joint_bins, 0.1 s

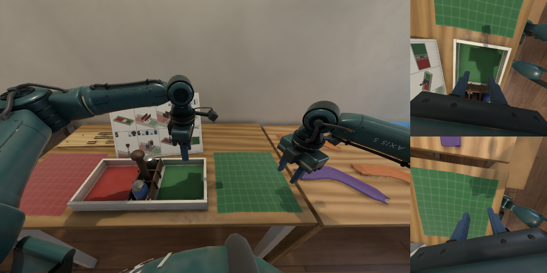R joints 87 47 -85 108 -90 93 -62, 440 -191 137, -1 0 -100, -84 -54 0, 41. L joints 97 40 -90 107 97 -94 -15, 431 144 179, 0 1 -100, -99 -13 0, 41. Torso joints 341. Base. Camera 114 17 502, 78 16 -61, 20 -98 0

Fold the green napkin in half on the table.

126 126 127 119 125 125 131 94 124 116 126 117 125 131 132 95 128 128 128 128
